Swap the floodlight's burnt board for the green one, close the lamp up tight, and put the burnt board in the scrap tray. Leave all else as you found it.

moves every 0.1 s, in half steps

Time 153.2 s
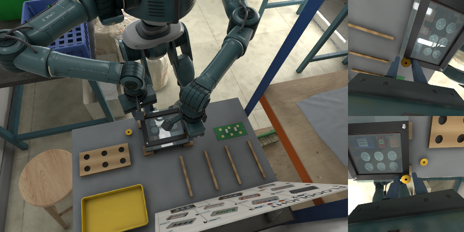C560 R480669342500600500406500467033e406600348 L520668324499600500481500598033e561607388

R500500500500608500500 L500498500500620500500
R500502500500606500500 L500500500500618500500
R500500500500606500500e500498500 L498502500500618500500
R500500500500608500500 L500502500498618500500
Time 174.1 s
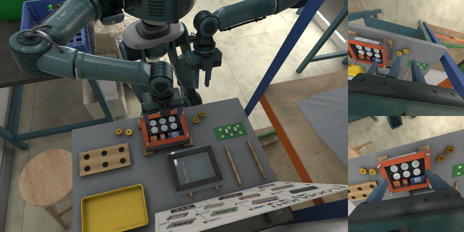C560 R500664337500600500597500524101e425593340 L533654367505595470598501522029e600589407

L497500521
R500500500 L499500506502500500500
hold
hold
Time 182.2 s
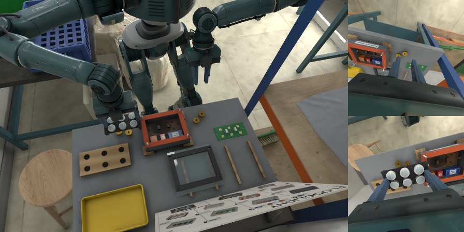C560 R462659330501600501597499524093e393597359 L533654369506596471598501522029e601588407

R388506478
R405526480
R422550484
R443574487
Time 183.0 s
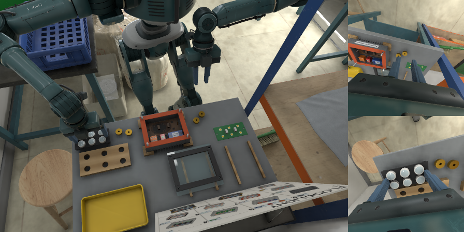C560 R435680325500600500597500524093e381603373 L533654369506596471598501522029e601588407

R500510500
R500506500
hold
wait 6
R500504500500500500460
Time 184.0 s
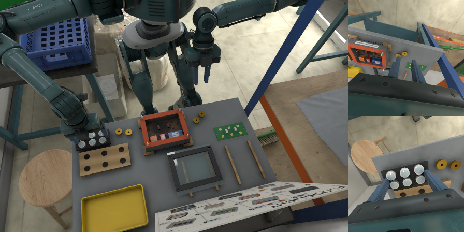C560 R435681325500600500597500524093e381603372 L533654369506596471598501522029e600588407

R500502500500500500514
R500502500500500500508
hold
hold
hold
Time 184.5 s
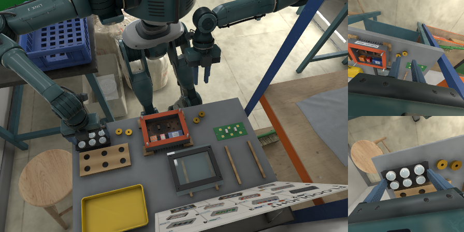C560 R435681325500600500597500524107e381603372 L533654369506596471598501522029e600588407

hold
R500498500500500500504
hold
hold
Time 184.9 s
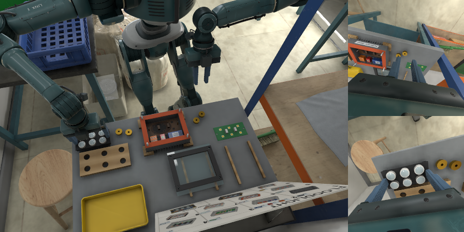C560 R435681325500600500597500524101e381603372 L533654369506596471598501522029e600588407

R500492500
R502480501
R511456502498500500500
R522436505496500499460
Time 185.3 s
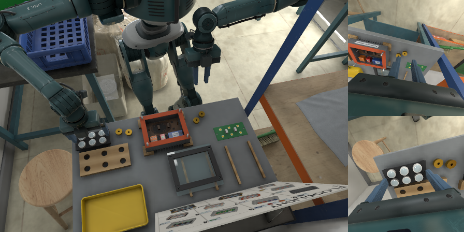C560 R436676325500600500597500524101e381603373 L533654369506596471598501522029e600588407

R547436509496500499460
R573452513496500499460
R597474518496500499467e540478445 Le500502500
R610492523496500499500
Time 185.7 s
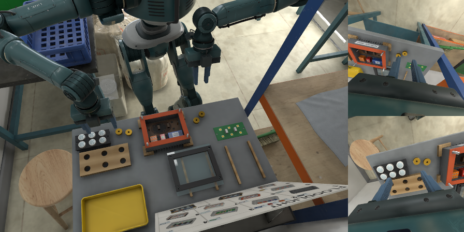C560 R451665328501600496597500524071e385600367 L533654369506596471598501522029e600588407

R616498521494500499500
R617502523493500498500
R619500523493500498500
R615500524495498497500e600478437
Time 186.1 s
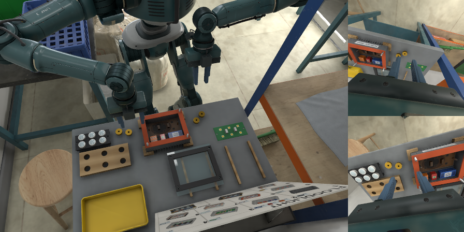C560 R474665332502600491597501524056e403596350 L533654369506596471598501522029e600588407

R610504521495498497500e596486446
R595508518495500497500e593494459
R567514515
R539514507498500499500
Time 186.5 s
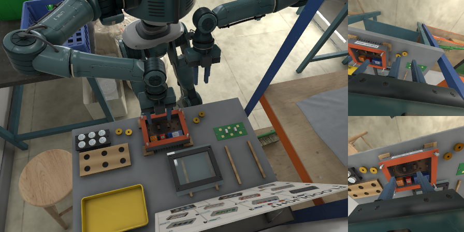C560 R497667337503599488597500525056e422594341 L533654369506596471598501522029e600589407

R515508503498500499500
R504504499
hold
hold
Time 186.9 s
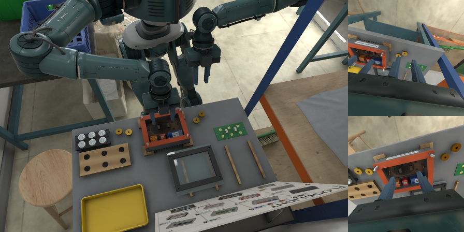C560 R499668337503599487597500525056e424594340 L533654369506596471598501522029e601589407

hold
R500508500
R500520500
R500536500
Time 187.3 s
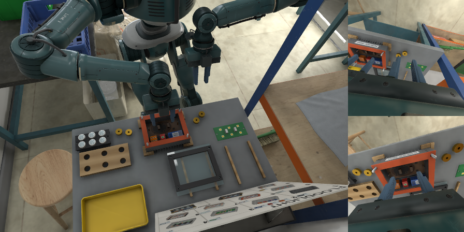C560 R499671337503599487597500525056e425595340 L533654369506596471598501522029e601589407

R500546500
R502542500
R502534500
R500524500
